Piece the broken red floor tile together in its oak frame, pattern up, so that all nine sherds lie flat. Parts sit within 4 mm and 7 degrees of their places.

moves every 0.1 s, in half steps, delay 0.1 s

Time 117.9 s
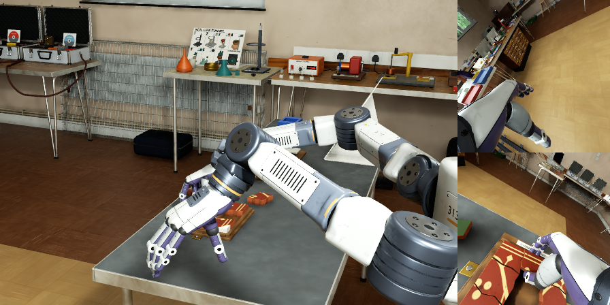C518 R478666628493598483408500538038t515520624i524573625m506574625r490543556l478542551e584601618 L485620466500600500596500528096t515512623i521394624m504394625r487393622l472396602e559586407

hold
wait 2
R500500500
R500502500
hold
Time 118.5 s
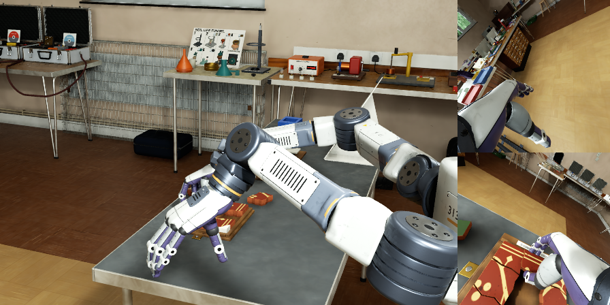C518 R477666628493598483408500538038t515520624i524573625m506574625r490543556l478542551e584602618 L485620466500600500596500528096t515512623i521394624m504394625r487393622l472396602e559586407

hold
R500502500
hold
hold
R500504500
hold
R500500500
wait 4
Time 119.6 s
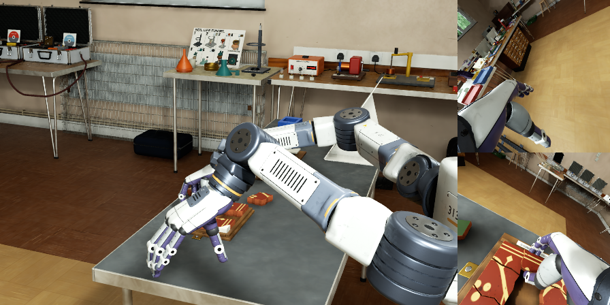C518 R477666628493598483408500538038t515520624i524573625m506573625r490543556l478542551e584602618 L485620466500600500596500528096t515512623i521394624m504394625r487393622l472396602e559586407

hold
Rt502518496i499490498
Rt501508499i500496499m500495499
Rt500499500i500501500m500501500
Rt500499500i500502500m500502500
Rt500501500i500501500m500501500
Rt500499500i500502500m500502500
